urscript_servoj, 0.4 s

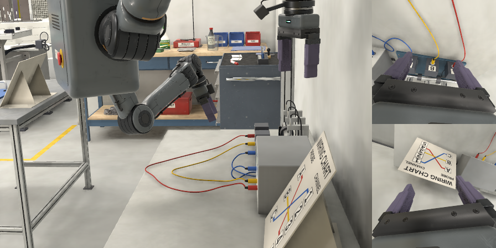R joints -10 135 20 120 -68 40 140, 389 -367 453, 0 0 -100, 0 100 0, 94. L joints 17 -5 27 105 20 -106 -73, 511 384 167, 34 -17 -93, 46 89 1, 94. Torso joints 560. Base. Camera -266 -1352 643, 35 90 -26, 93 -37 -3
servoj([-0.1723, 2.3602, 0.3458, 2.0908, -1.1914, 0.6998, 2.4442]) # right
rq_move(0) # right
servoj([0.3008, -0.0909, 0.4736, 1.8339, 0.3478, -1.8435, -1.2683]) # left
rq_move(0) # left
set_torso([0.560])
set_base([0.000, 0.000, 0.0000])

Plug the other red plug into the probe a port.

servoj([0.1443, -0.1373, 0.4160, 2.0590, 0.3468, -1.9043, -1.2111]) # left
set_base([0.000, 0.000, 0.0002])
